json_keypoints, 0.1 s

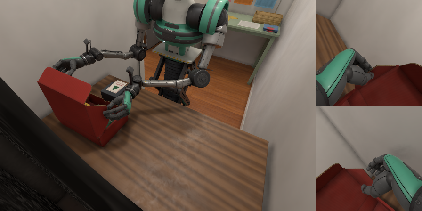R 604 -317 243, 88 39 -27, 44 -89 14, 42, tips 15 18 124, 21 75 125, 4 76 125, -13 76 121, -27 78 109. L 643 16 216, 90 -43 -10, -43 -90 -1, 0, tips 13 -40 124, 18 -52 125, 3 -52 124, -13 -53 121, -27 -50 109. Base. Camera 912 417 694, -62 -36 -70, -53 85 4
{"right": {"points": [498.3, -364.0, 275.6, 590.3, -289.7, 238.5, 617.3, -344.9, 246.9], "thumb": [15.0, 18.4, 124.3], "index": [21.3, 75.1, 125.4], "middle": [4.2, 75.6, 125.3], "ring": [-12.9, 75.8, 121.3], "little": [-27.0, 77.6, 109.4]}, "left": {"points": [535.5, 67.0, 227.8, 639.1, 6.7, 215.9, 647.7, 24.8, 216.1], "thumb": [13.0, -39.6, 123.9], "index": [17.7, -51.5, 124.7], "middle": [3.2, -52.3, 124.4], "ring": [-13.4, -52.5, 121.5], "little": [-27.3, -50.3, 109.3]}, "base": [0.0, 0.0, 0.000]}

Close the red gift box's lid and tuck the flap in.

{"right": {"points": [506.1, -369.6, 261.0, 605.0, -299.7, 234.4, 627.4, -357.6, 238.5], "thumb": [14.9, 18.5, 124.3], "index": [21.3, 75.2, 125.3], "middle": [4.2, 75.7, 125.3], "little": [-27.1, 77.7, 109.4]}, "left": {"points": [535.8, 67.3, 227.2, 639.4, 7.0, 215.1, 648.0, 25.1, 215.3], "thumb": [14.6, -67.8, 110.7], "index": [19.8, -34.7, 116.8], "middle": [4.2, -45.2, 121.0], "ring": [-12.2, -47.0, 119.0], "little": [-27.0, -51.1, 109.3]}, "base": [0.1, -0.2, 0.000]}
